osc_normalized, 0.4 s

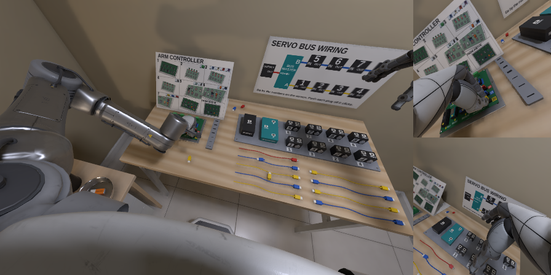R 583 -367 389, -5 29 -95, 99 17 0, 104, tips 9 -10 133, 25 112 135, 6 113 135, -11 113 131. L 549 201 42, 6 -1 -100, -100 -6 -6, 0, tips 17 -44 134, 18 -59 136, 7 -48 68, -11 -46 60. Base. Head 14 54. Camera 125 17 652, 56 14 -81, 25 -97 0

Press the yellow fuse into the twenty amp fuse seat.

[0.000, 0.002, 0.001, 0.000, 0.000, 0.000, -1.00, 0.000, 0.000, 0.000, 0.000, 0.000, 0.000, 0.000, 0.000, 0.000, 0.000, 0.000, 0.000, -0.009, -0.008, 0.016, 0.000, 0.000, 0.000, 1.00, 0.000, 0.000, 0.000, 0.000, 0.000, 0.000, 0.000, 0.000, 0.000, 0.000, 0.000, 0.000, 0.000, 0.000, 0.000, 0.000, 0.000]
